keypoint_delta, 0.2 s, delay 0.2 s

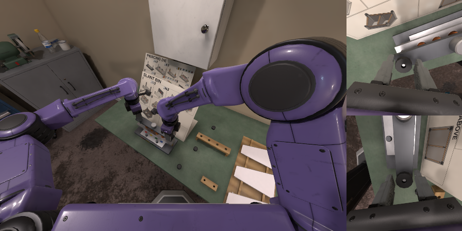R -15 540 297, 0 100 0, 38 0 92, 43. L -201 539 418, 0 100 0, 45 0 -89, 43. Base. Head 0 52. Camera 675, 0 79 62, 100 0 0

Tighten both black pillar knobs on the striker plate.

R499502499511501497491501504 L498503502510501506490501493 B500500500
